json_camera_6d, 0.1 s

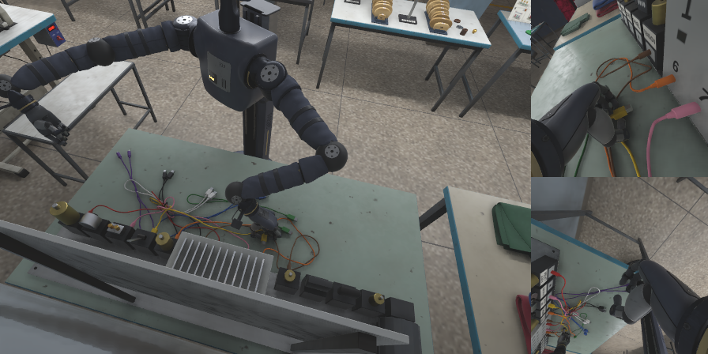R -718 -129 905, 82 56 8, -36 40 84, 10, tips 18 29 107, 18 65 108, 6 43 74, -10 41 66, -22 40 59. L -3 221 902, -8 76 64, -99 -13 3, 13, tips 17 -27 107, 17 -67 108, 7 -44 74, -10 -41 66, -22 -39 59. Base. Camera 862, 5 -57 -82
{"right": {"position": [-0.718, -0.129, 0.905], "rotation": [-0.439, 0.723, -0.533, -0.356, 0.405, 0.842], "gripper": 0.010, "thumb": [0.018, 0.029, 0.107], "index": [0.018, 0.065, 0.108], "middle": [0.006, 0.043, 0.074], "ring": [-0.010, 0.041, 0.066], "little": [-0.022, 0.040, 0.059]}, "left": {"position": [-0.003, 0.221, 0.902], "rotation": [-0.102, 0.637, -0.764, -0.992, -0.126, 0.027], "gripper": 0.013, "thumb": [0.017, -0.027, 0.107], "index": [0.017, -0.067, 0.108], "middle": [0.007, -0.044, 0.074], "ring": [-0.010, -0.041, 0.066], "little": [-0.022, -0.039, 0.059]}, "base": [0.000, 0.000, 0.000]}

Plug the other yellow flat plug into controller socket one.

{"right": {"position": [-0.718, -0.129, 0.905], "rotation": [-0.439, 0.723, -0.533, -0.356, 0.405, 0.842], "gripper": 0.011, "thumb": [0.017, 0.028, 0.106], "index": [0.018, 0.066, 0.108], "middle": [0.006, 0.044, 0.074], "ring": [-0.010, 0.041, 0.066], "little": [-0.022, 0.040, 0.059]}, "left": {"position": [-0.004, 0.221, 0.902], "rotation": [-0.102, 0.637, -0.764, -0.992, -0.127, 0.027], "gripper": 0.007, "thumb": [0.017, -0.032, 0.107], "index": [0.017, -0.062, 0.108], "middle": [0.007, -0.044, 0.074], "ring": [-0.010, -0.041, 0.065], "little": [-0.022, -0.039, 0.059]}, "base": [0.000, 0.000, 0.000]}
